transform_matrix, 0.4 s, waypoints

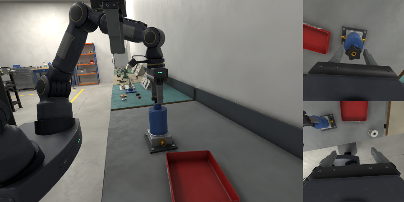R 404 -189 1221, 0 0 -100, 0 -100 0, 110. L 513 37 1034, 0 0 -100, -16 99 0, 64. Base. Camera 435 -580 1205, 9 96 -28, 99 -11 -6
right matrix: 1.000 -0.002 -0.002 0.404 -0.002 -1.000 0.002 -0.189 -0.002 -0.002 -1.000 1.221; gripper: 0.110
left matrix: -0.987 -0.158 0.001 0.513 -0.158 0.987 0.000 0.037 -0.001 0.000 -1.000 1.034; gripper: 0.064
base: 0.000 0.000 0.000

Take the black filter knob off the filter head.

right matrix: 1.000 -0.002 -0.001 0.404 -0.002 -1.000 0.001 -0.189 -0.001 -0.001 -1.000 1.221
left matrix: -0.763 0.646 0.000 0.513 0.646 0.763 0.000 0.037 0.000 0.000 -1.000 1.035
